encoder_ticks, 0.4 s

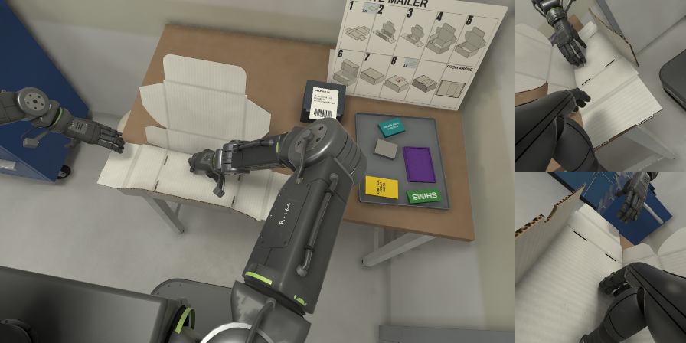R joints 88 18 -140 90 58 -2 30, 466 -17 813, 1 2 -100, 30 95 2, 77, tips 12 -6 105, 17 85 106, 5 82 105, -11 87 102, -24 85 87. L joints 82 58 -118 83 129 -44 -83, 473 297 850, -3 9 -100, -13 99 9, 81, tips 16 31 89, 17 -110 89, 4 -110 91, -10 -111 88, -26 -105 70. Torso joints 782. Base. Camera 124 -215 1652, 41 6 -91, 17 -98 1
3054,2257,460,3074,2711,2028,2386,77,12,-6,105,17,85,106,5,82,105,-11,87,102,-24,85,87,2978,2707,707,2991,3521,1546,1105,81,16,31,89,17,-110,89,4,-110,91,-10,-111,88,-26,-105,70,782,0,0,2048

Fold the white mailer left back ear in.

3041,2253,453,3056,2711,2040,2385,79,13,-7,104,17,85,105,3,85,105,-11,87,102,-24,86,87,2866,2555,816,2703,3631,1455,964,81,13,31,89,18,-111,90,4,-110,91,-10,-111,88,-27,-105,70,781,0,0,2048
